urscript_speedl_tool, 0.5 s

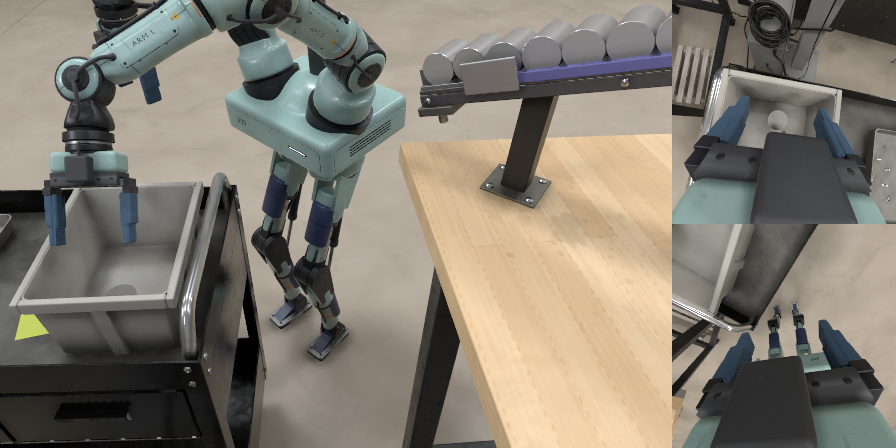R -379 433 896, 0 100 0, -73 0 69, 94. L -360 502 550, 3 78 -63, -100 0 -5, 94. Camera 1493, 0 66 75, 100 0 0

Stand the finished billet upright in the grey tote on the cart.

halt
